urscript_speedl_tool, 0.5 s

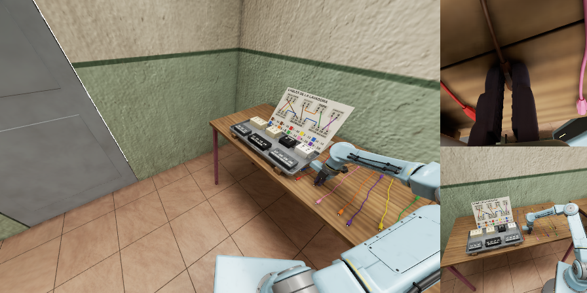R 489 605 437, -11 99 -5, 41 0 -91, 9. Base. Camera 620, 0 65 76, 100 0 0

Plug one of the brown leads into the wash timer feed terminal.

speedl(in_tool([0.000, -0.003, -0.058, 0.00, 0.00, 0.00]), a=5)
rq_move(254)
set_base([0.000, 0.000, 0.000])
